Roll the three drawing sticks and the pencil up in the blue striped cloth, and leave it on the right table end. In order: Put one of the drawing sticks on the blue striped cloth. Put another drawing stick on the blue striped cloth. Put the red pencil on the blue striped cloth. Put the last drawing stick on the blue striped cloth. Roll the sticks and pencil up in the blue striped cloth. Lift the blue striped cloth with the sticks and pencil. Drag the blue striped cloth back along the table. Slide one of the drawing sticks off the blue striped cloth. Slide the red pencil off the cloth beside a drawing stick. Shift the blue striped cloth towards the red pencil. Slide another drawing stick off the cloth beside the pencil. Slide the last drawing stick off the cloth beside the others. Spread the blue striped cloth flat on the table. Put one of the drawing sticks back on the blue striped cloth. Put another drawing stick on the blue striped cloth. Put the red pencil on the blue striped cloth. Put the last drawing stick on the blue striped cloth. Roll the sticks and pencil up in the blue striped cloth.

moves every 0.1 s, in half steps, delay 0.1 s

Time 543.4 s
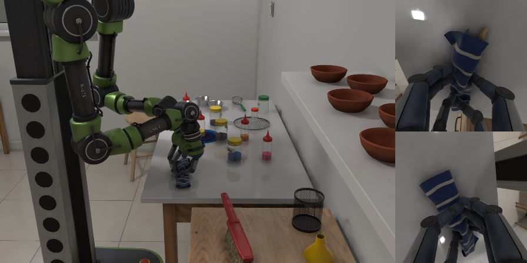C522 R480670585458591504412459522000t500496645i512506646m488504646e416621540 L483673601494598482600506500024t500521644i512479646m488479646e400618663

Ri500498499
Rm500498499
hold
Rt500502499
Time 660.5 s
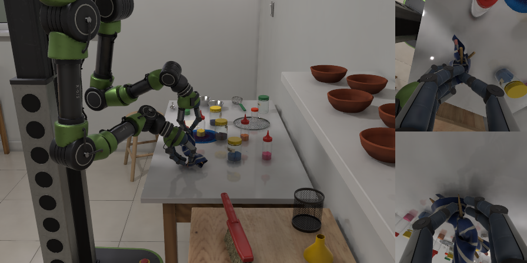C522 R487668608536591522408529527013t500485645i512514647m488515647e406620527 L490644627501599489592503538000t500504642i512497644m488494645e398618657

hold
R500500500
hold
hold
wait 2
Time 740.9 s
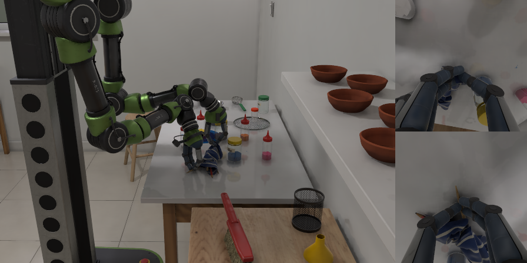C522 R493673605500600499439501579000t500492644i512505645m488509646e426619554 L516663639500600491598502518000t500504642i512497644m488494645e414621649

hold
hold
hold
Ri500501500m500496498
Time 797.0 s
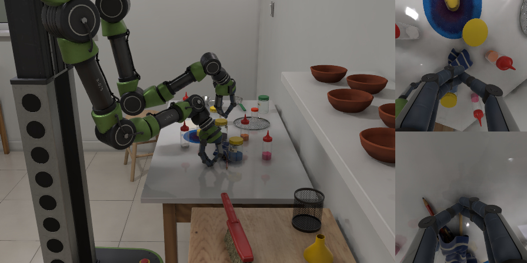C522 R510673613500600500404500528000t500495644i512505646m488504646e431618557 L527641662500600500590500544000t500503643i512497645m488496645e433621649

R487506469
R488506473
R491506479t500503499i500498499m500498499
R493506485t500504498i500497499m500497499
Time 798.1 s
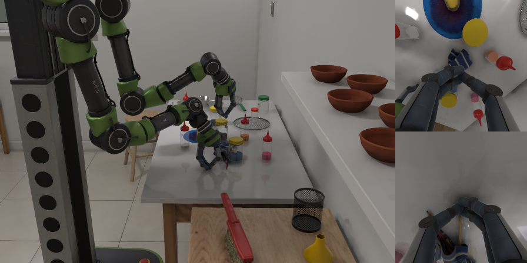C522 R508674606500600500404500528000t500496643i512503645m488502645e428619552 L527641662500600500590500544000t500502643i512497645m488497645e433621649

R499500496t500504498i500497499m500497499 L492496499500502500500t500491495i500508496m500508496
R497496497t500497501i500503501m500504501 L489496496t500502501i500498500m500499500
R496492498500498500500t500493502i500507502m500508502 L485496494500504500500t500513503i500488502m500489501
R496488498t500492502i500508501m500508501 L484494493500504500500t500510503i500492502m500492501
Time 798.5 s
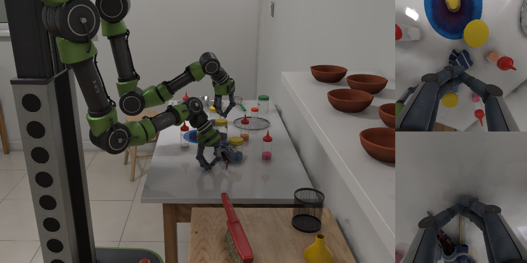C522 R508673606499600499404499528000t500494644i512504645m488504645e428619552 L526640662500600500590500544000t500503643i512496645m488496645e432621649

R497482500500496500500m500506501 L481494492500504500500t500516502i500486501m500486501
R499480498t500496501i500505501m500504501 L478492492500504500500t500506501i500495501m500495501
R499480498500496500500 L477494493500504500500t500511500i500489500m500489500
R499480498t500497500i500503500m500503500 L477492493500506500500t500504500i500495500m500496500
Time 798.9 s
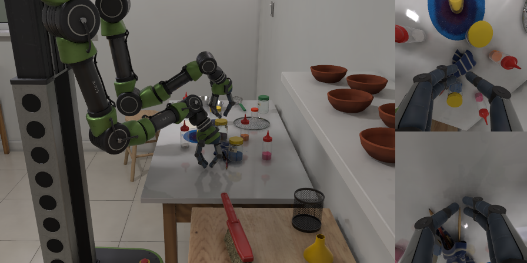C522 R507671606499600499403499526007t500487645i512511647m488511647e428619552 L523639660500600500591500541015t500517645i512485647m488485646e429621648

R497482497500496500500i500502500 L478492492500506500500t500511500i500489500m500489500
R497480497t500497500i500503500m500503500 L476494489500506500500t500503500i500496500m500496500
R495480497500496500500 L473498483500508500500t500508500i500491500m500491500
R495480497t500497500i500503500m500503500 L468502480500508500500t500503500i500496500m500496500
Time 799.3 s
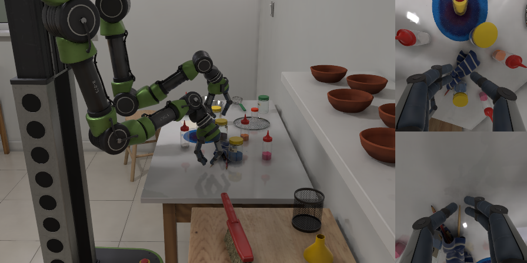C522 R507667606499600499403499524013t500484645i512514647m488514647e427619552 L519638659500600500592500538032t500525645i512476647m488476646e426621648

R492480496500496500500t500498500 L464506475500510500500t500506500i500494500m500494500
R492480496t500498500i500503500m500503500 L463510474500510500500m500496500
R492482496500496500500i500502500 L464510472500510500500t500504500i500496500m500496500
R495484497t500498500i500502500m500502500 L467508475500510500500t500503500i500497500m500497500
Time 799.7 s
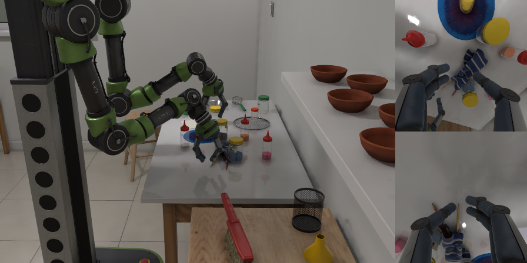C522 R506664605499600499403499522018t500482645i512517647m488517647e427619551 L513640655500600500595499533044t500531645i512470647m488470647e419621648

R496484498 L471508477500508500500
R496486498500498500500i500501500m500501500 L476506481500508500500i500498500m500498500
R496488498 L481504487t500501500
L486502493
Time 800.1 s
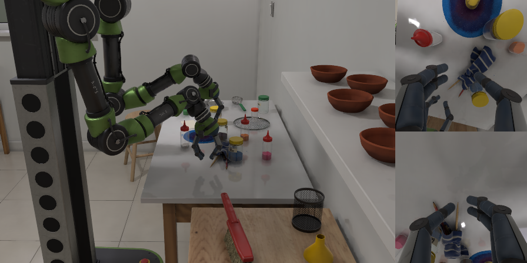C522 R506661605499600499402499521021t500480645i512519647m488518647e426619551 L509641651500600500596499528049t500533645i512468647m488468646e413621648

L492502496500502500500
hold
hold
hold
R498498501 L497496500
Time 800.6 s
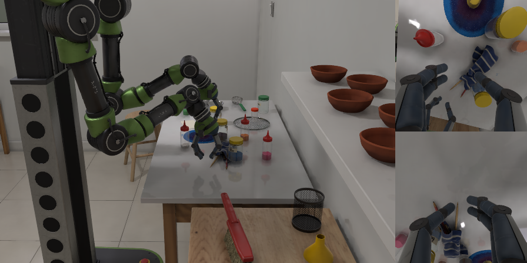C522 R506661605499600499402499520022t500480645i512519647m488518647e426619551 L507642651500600500596500527050t500534645i512467647m488467646e411621648

R499498506500500497500 L498496501498498501500
R500498510502500496500 L495494504497498500500
R501498514503500495500t500499500i500501500m500501500 L495492507497496500500
R504498520505500493500 L492490509497496500500
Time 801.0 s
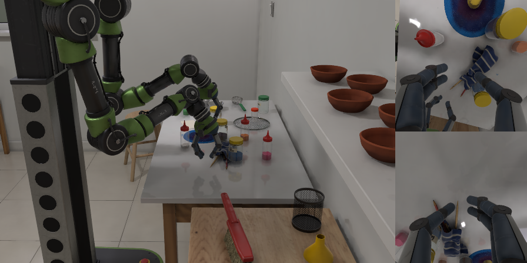C522 R506661606501600500402501520022t500480645i512519647m488519647e426619551 L507641651500600499596500527050t500534645i512467647m488467646e412621648

R505496525505500491500m500501500 L492486512496494501500
R505496532504500489500m500501500 L490484513494494499500
R505498535505500488500t500499500i500501500 L490484516493492501500
R506498536505500488500 L487484519493492501500
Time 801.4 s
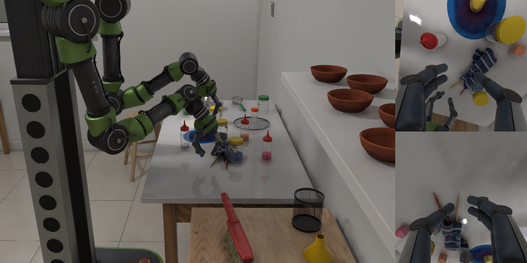C522 R507661611506600502402505521024t500479646i512520647m488520647e427619552 L506639653500600497595501531050t500534645i512467647m488467646e412621648

R505498535507500489500m500501500 L486484517494492502500
R505498537507500489500 L486482517496492501500
R506498539505500488500 L487482516496492501500
R508500538505500488500 L487482516494490499500
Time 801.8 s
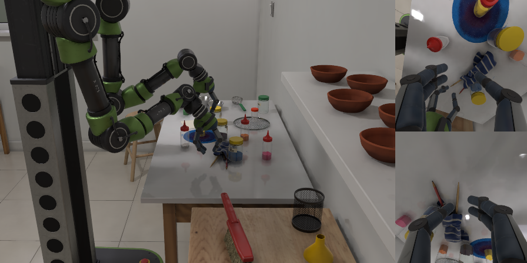C522 R508660618513599506403511521025t500478646i512520647m488520647e427619554 L504636657500600493594503535050t500534645i512467647m488467646e412621647

R511502535505500488500 L487482516493490501500
R512504534504500489500 L487482516493492501500
R512508534502500490500 L487482516493492501500
R512510534500502490500 L486482517494492502500
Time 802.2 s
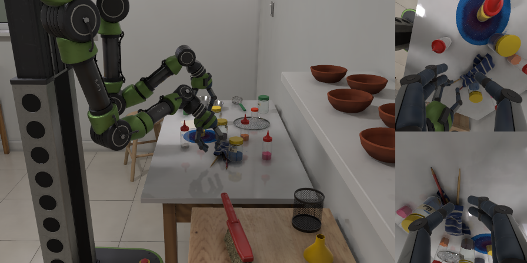C522 R511661624519598508404517521025t500478646i512520647m488521647e428618557 L502633660500599488591505540050t500534645i512467647m488467646e413621647

R512510534500502490500 L486482517494492502500
R510512528501500492500 L487484516496492501500
R508514522 L489484514496494501500
R505516512502500496500 L490486510496494501500
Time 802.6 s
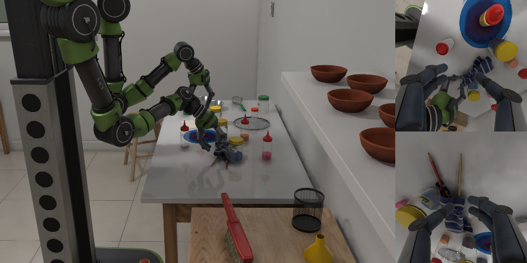C522 R513663630524597508405522522025t500478646i512520647m488521647e430617561 L500631663500599485589507544050t500534645i512467647m488467646e414621646

R502514509 L494488508
R500512503 L494492505497496500500
R498508501
L496498501
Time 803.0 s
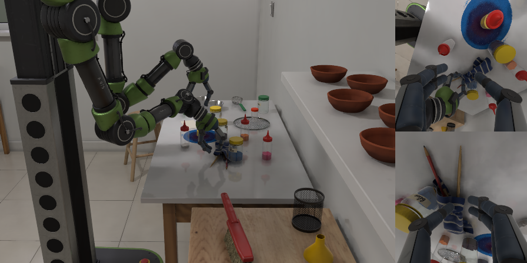C522 R514666632526596509405523522025t500478646i512520647m488521647e431616562 L499629664500598483588508547050t500534645i512467647m488467646e415621646

L497498500
hold
hold
hold
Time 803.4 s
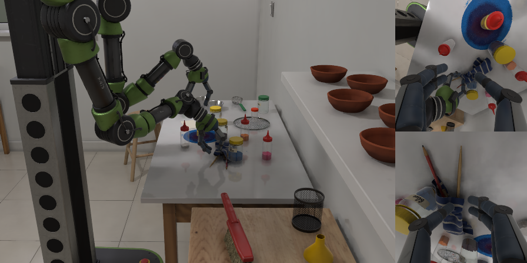C522 R514666632526596509405523522025t500478646i512520647m488521647e431616562 L499629665500598482588508547050t500534645i512467647m488467646e415621646

hold
hold
hold
hold
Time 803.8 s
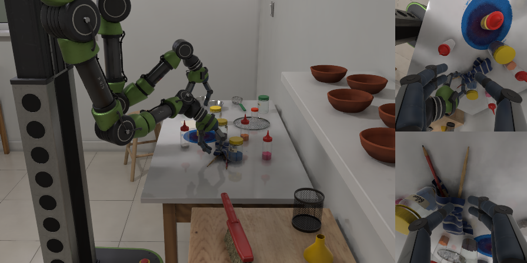C522 R514666632526596509405523522025t500478646i512520647m488521647e431616562 L499629665500598482588508547050t500534645i512467647m488467646e415621646

hold
hold
hold
hold
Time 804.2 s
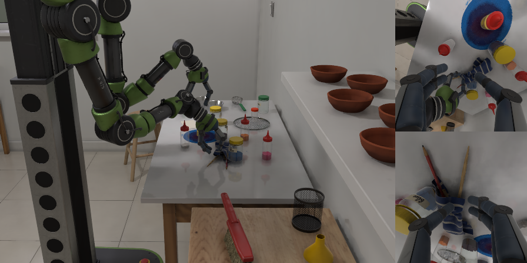C522 R514666632526596509405523522025t500478646i512520647m488521647e431616562 L499629665500598482588508547050t500534645i512467647m488467646e415621646

hold
hold
hold
hold
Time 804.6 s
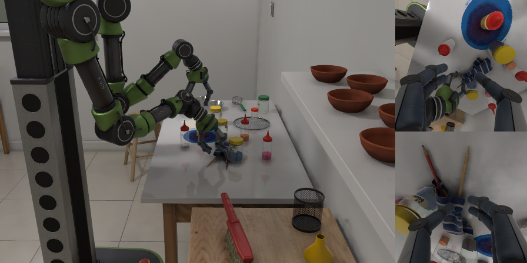C522 R514666632526596509405523522025t500478646i512520647m488521647e431616562 L499629665500598482588508547050t500534645i512467647m488467646e415621646

hold
hold
hold
hold
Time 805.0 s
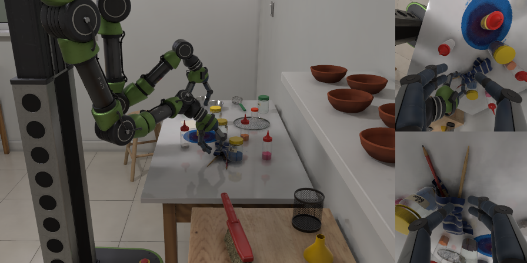C522 R514666632526596509405523522025t500478646i512520647m488521647e431616562 L499629665500598482588508547050t500534645i512467647m488467646e415621646

hold
hold
hold
hold
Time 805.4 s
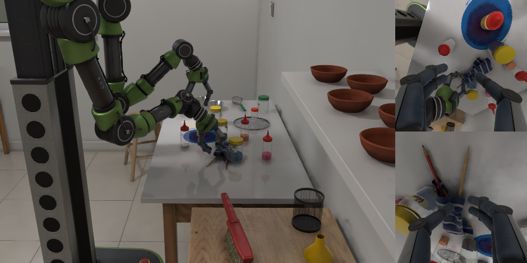C522 R514666632526596509405523522025t500478646i512520647m488521647e431616562 L499629665500598482588508547050t500534645i512467647m488467646e415621646

hold
hold
hold
hold
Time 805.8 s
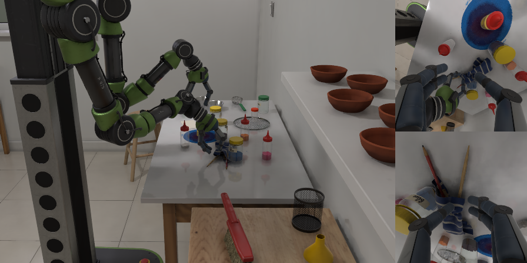C522 R514666632526596509405523522025t500478646i512520647m488521647e431616562 L499629665500598482588508547050t500534645i512467647m488467646e415621646

hold
hold
hold
hold
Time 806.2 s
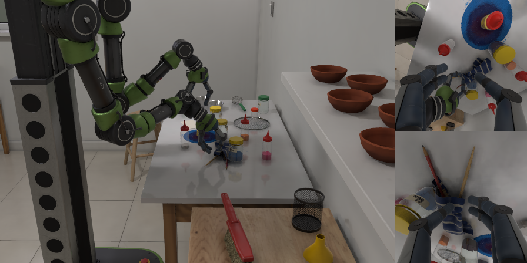C522 R514666632526596509405523522025t500478646i512520647m488521647e431616562 L499629665500598482588508547050t500534645i512467647m488467646e415621646

hold
hold
hold
hold
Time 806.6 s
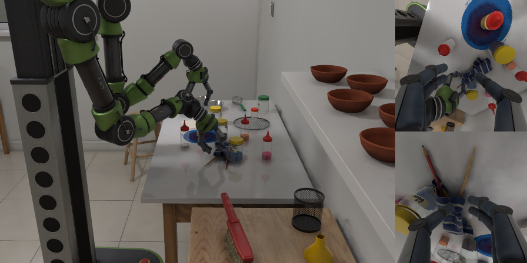C522 R514666632526596509405523522025t500478646i512520647m488521647e431616562 L499629665500598482588508547050t500534645i512467647m488467646e415621646

hold
R499500498
hold
R502502499498500501500
R502506499
R502508499497500503500
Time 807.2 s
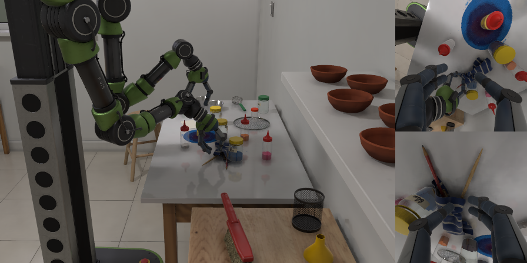C522 R514667632526596508405523522025t500478646i512520647m488521647e431616562 L499629665500598482588508547050t500534645i512467647m488467646e415621646

R502510499497500503500
R504510499497500505500
R504512499
R504512499497500505500
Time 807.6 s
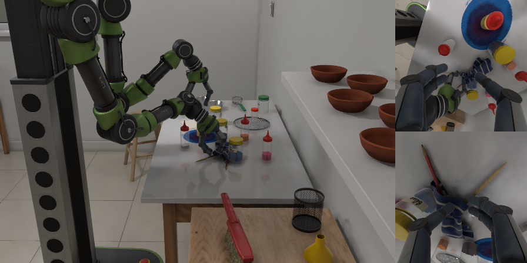C522 R515669632524597507405522521025t500478646i512520647m488521647e432616563 L499629665500598482588508547050t500534645i512467647m488467646e415621646

R502510499
R502506499
hold
R499500498500500500500
